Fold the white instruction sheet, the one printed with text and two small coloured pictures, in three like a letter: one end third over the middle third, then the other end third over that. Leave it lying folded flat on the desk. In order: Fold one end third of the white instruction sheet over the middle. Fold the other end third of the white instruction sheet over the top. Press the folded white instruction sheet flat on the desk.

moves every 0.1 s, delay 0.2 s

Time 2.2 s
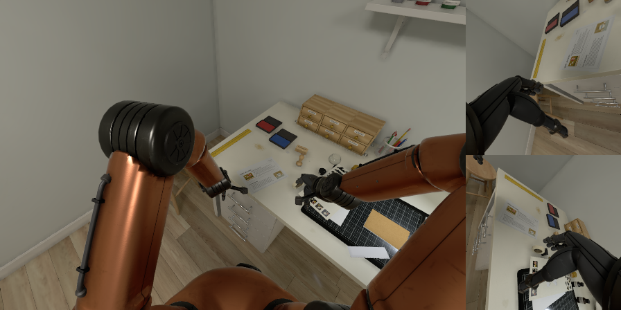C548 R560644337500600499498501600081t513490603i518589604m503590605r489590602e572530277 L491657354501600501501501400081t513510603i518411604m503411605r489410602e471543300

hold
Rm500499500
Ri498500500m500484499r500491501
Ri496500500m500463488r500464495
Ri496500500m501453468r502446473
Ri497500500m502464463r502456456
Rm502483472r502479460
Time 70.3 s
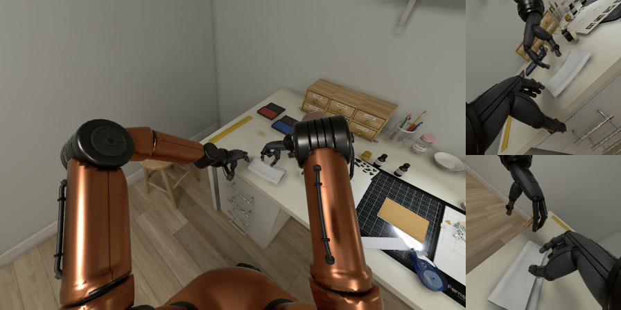C548 R535649378480596479424498565018t513518604i513561605m505536562r492533556e541562317 L508650374520598510432521430075t513504604i518417605m503417605r490416602e436563313

R513468471t500494500i500506500 L455464515
R513469471t500495500i500505500 L457467514
R514470472t500495500i500505500 L474480509
R513472474t500496500 L491493503
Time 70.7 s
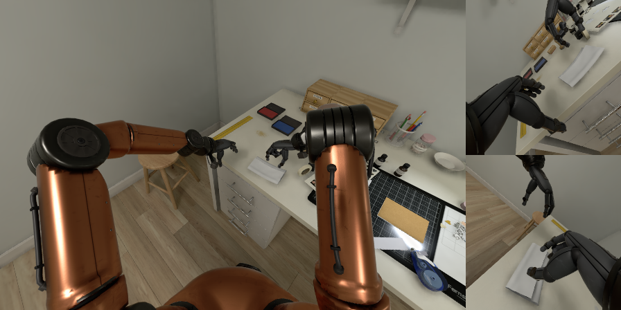C548 R540638369480596479424498565026t512513605i513566605m505536562r492533556e543552311 L493639379520598510432521430075t513504604i518417605m503417605r490416602e428559308

R508482484
hold
R501500500
R501500500
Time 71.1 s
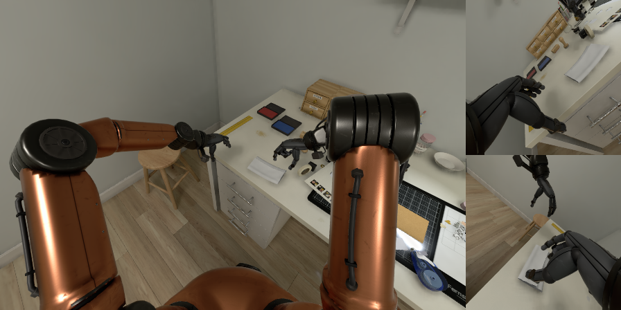C548 R544629360480596479424498565032t512509605i513570605m505536562r492533556e545541302 L489635381519598510432521430075t513504604i518417605m503417605r490416602e424558306

hold
hold
L500499500
R500499500
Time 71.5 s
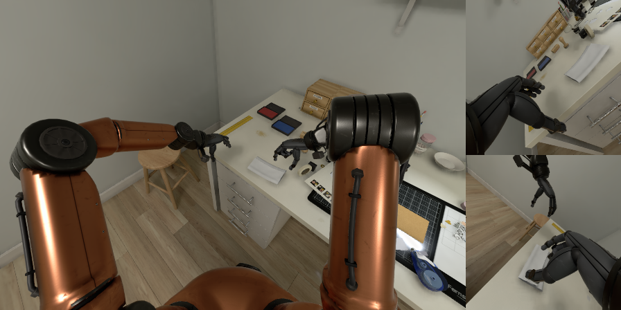C548 R545629360480596479424499565032t512508605i513570605m505536562r492533556e545541302 L489636381520598510432521430075t513504604i518417605m503417605r490416602e424558305

hold
hold
hold
hold
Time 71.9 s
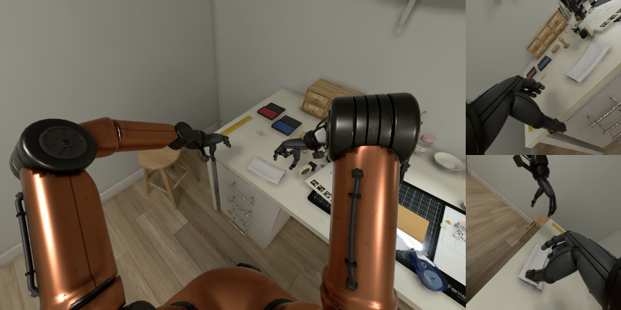C548 R545629360480596479424499565032t512508605i513570605m505536562r492533556e545541302 L489635381520598510432521430075t513504604i518417605m503417605r490416602e424558305

hold
hold
hold
hold
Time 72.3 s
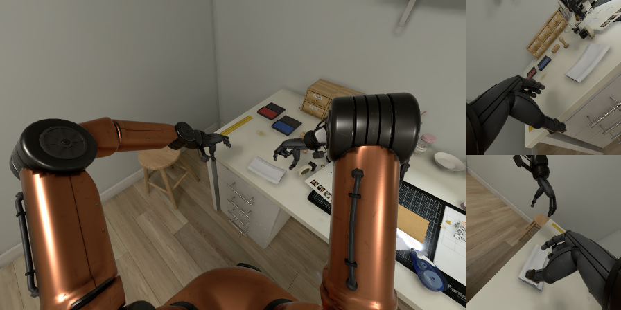C548 R545629360480596479424499565032t512508605i513570605m505536562r492533556e545541302 L489635381520598510432521430075t513504604i518417605m503417605r490416602e424558305

done
